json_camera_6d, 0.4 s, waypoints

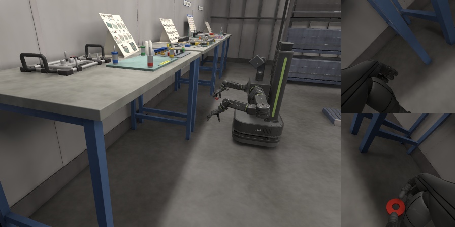R 536 -172 2493, -3 92 39, -99 3 -15, 17, tips 14 18 91, 15 58 92, 5 37 59, -8 35 52, -18 34 48. L 378 57 1878, -2 92 39, 96 13 -25, 81, tips 13 10 103, 18 -89 104, 3 -90 105, -11 -90 102, -24 -88 86. Base. Camera 1071, 3 -92 -39
{"right": {"position": [0.536, -0.172, 2.493], "rotation": [0.152, 0.386, -0.910, -0.988, 0.034, -0.151], "gripper": 0.017, "thumb": [0.014, 0.018, 0.091], "index": [0.015, 0.058, 0.092], "middle": [0.005, 0.037, 0.059], "ring": [-0.008, 0.035, 0.052], "little": [-0.018, 0.034, 0.048]}, "left": {"position": [0.378, 0.057, 1.878], "rotation": [0.284, -0.367, 0.886, 0.959, 0.131, -0.253], "gripper": 0.081, "thumb": [0.013, 0.010, 0.103], "index": [0.018, -0.089, 0.104], "middle": [0.003, -0.090, 0.105], "ring": [-0.011, -0.090, 0.102], "little": [-0.024, -0.088, 0.086]}, "base": [0.000, 0.000, 0.000]}

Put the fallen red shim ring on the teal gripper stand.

{"right": {"position": [0.539, -0.263, 2.454], "rotation": [0.152, 0.386, -0.910, -0.988, 0.034, -0.151], "gripper": 0.014, "thumb": [0.014, 0.019, 0.090], "index": [0.015, 0.055, 0.091], "middle": [0.005, 0.037, 0.059], "ring": [-0.008, 0.035, 0.052], "little": [-0.018, 0.034, 0.047]}, "left": {"position": [0.380, -0.035, 1.839], "rotation": [0.284, -0.367, 0.886, 0.959, 0.132, -0.253], "gripper": 0.081, "thumb": [0.013, 0.010, 0.103], "index": [0.018, -0.089, 0.104], "middle": [0.003, -0.090, 0.105], "ring": [-0.011, -0.090, 0.102], "little": [-0.024, -0.088, 0.086]}, "base": [0.000, 0.000, 0.000]}
